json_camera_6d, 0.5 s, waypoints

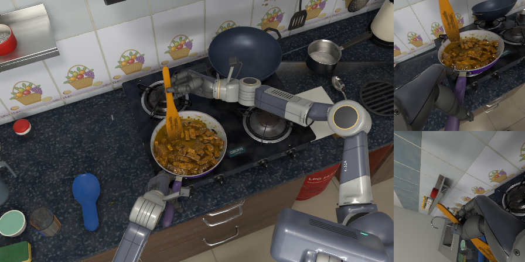R -82 -127 1202, -89 33 -30, -45 -60 66, 0, tips 15 39 123, 22 55 126, 3 52 126, -12 50 121, -27 48 109. L -66 191 1253, 38 40 83, 27 81 -52, 94, tips 15 8 124, 24 -101 126, 6 -101 125, -10 -40 66, -21 -39 59. Base. Camera 1351, -2 -53 -85
{"right": {"position": [-0.082, -0.127, 1.202], "rotation": [-0.035, -0.729, -0.684, -0.446, -0.601, 0.663], "gripper": 0.000, "thumb": [0.015, 0.039, 0.123], "index": [0.022, 0.055, 0.126], "middle": [0.003, 0.052, 0.126], "ring": [-0.012, 0.050, 0.121], "little": [-0.027, 0.048, 0.109]}, "left": {"position": [-0.066, 0.191, 1.253], "rotation": [0.882, -0.427, -0.200, 0.274, 0.810, -0.519], "gripper": 0.094, "thumb": [0.015, 0.008, 0.124], "index": [0.024, -0.101, 0.126], "middle": [0.006, -0.101, 0.125], "ring": [-0.010, -0.040, 0.066], "little": [-0.021, -0.039, 0.059]}, "base": [0.000, 0.000, 0.000]}

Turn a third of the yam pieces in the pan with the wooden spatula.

{"right": {"position": [-0.082, -0.127, 1.202], "rotation": [-0.035, -0.729, -0.683, -0.446, -0.600, 0.664], "gripper": 0.000, "thumb": [0.016, 0.065, 0.111], "index": [0.020, 0.038, 0.118], "middle": [0.004, 0.043, 0.121], "ring": [-0.011, 0.046, 0.119], "little": [-0.027, 0.048, 0.109]}, "left": {"position": [-0.066, 0.191, 1.253], "rotation": [0.882, -0.426, -0.202, 0.273, 0.810, -0.518], "gripper": 0.096, "thumb": [0.015, 0.008, 0.124], "index": [0.025, -0.111, 0.121], "middle": [0.006, -0.101, 0.125], "ring": [-0.010, -0.040, 0.066], "little": [-0.021, -0.039, 0.059]}, "base": [0.000, 0.000, 0.000]}
